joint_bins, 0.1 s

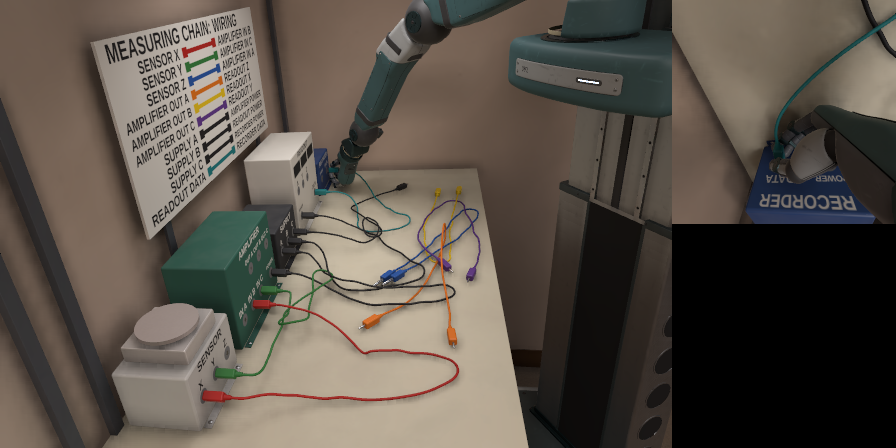R joints 73 98 48 -8 -167, 261 -715 45, 16 -97 -19, 12 21 -97, 10, tips 15 36 124, 25 60 125, 7 63 125. Torso joints 849. Base. Camera 711 651 567, -28 -86 -44, -93 35 -9

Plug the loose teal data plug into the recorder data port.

128 128 128 128 128 42 128 127 128 128 129 128 128 129 128 128 128 128 128
